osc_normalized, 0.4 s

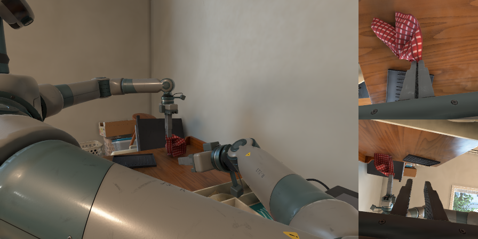R 520 -49 168, 0 94 -34, -100 0 0, 26. L 672 346 144, 3 -2 -100, -3 -100 2, 2. Base. Camera 158 -584 423, 52 84 -18, 85 -52 2

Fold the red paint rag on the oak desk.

[0.000, 0.000, 0.000, 0.000, 0.000, 0.000, 0.59, -0.033, -0.098, 0.277, -0.023, -0.036, -0.363, 1.00, 0.000, 0.000, 0.000]
